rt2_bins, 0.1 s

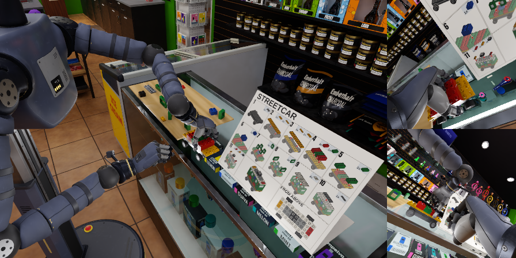R 452 -51 74, 78 37 -50, 45 21 87, 0, tips 21 44 80, 18 47 124, 6 43 74, -10 40 66, -22 39 60. L 577 39 50, 0 -1 -100, -84 -54 0, 51, tips 15 -1 124, 15 -92 125, 7 -43 69, -10 -40 60, -22 -39 54. Base. Camera 511 -748 674, 2 82 -58, 100 -3 0

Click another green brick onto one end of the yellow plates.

0 128 128 128 128 128 128 255 128 128 128 128 128 128 128 128 128 128 128 128 128 128 128 128 128 128 128 128 128 124 128 127 128 128 128 128 128 128 128 128 128 129 128 128 129 128 128 128
